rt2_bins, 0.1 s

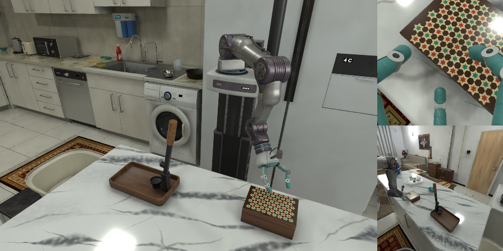R 379 283 76, 56 49 -66, 33 -87 -37, 67, tips 0 -41 123, 35 20 123, -35 20 123. Camera 1070 287 626, -80 -39 -45, -44 90 0

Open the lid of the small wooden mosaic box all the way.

0 133 132 127 128 128 128 110 128 128 128 128 128 128 128 128 128
